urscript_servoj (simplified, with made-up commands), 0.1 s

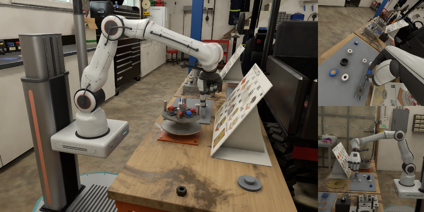R joints -3 18 91 16 87 -124, 588 173 54, 0 3 -100, 1 100 3, 2, tips 21 49 176, 22 83 178, 9 63 90, -14 59 81, -31 59 73. Torso joints 317. Base. Camera 647 -954 419, -23 91 -33, 97 25 1
servoj([-0.0566, 0.3118, 1.5867, 0.2714, 1.5140, -2.1694])
rq_move(251)
set_thumb([0.021, 0.049, 0.176])
set_index([0.022, 0.083, 0.178])
set_middle([0.009, 0.063, 0.090])
set_ring([-0.014, 0.059, 0.081])
set_little([-0.031, 0.059, 0.073])
set_torso([0.317])
set_base([0.000, 0.000, 0.0000])

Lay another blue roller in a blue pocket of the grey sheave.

servoj([-0.0539, 0.2508, 1.6063, 0.2671, 1.4651, -2.0534])
rq_move(255)
set_thumb([0.022, 0.063, 0.173])
set_index([0.024, 0.070, 0.174])
set_middle([0.009, 0.063, 0.089])
set_ring([-0.015, 0.061, 0.080])
set_little([-0.031, 0.059, 0.072])
set_base([0.000, 0.000, 0.0002])
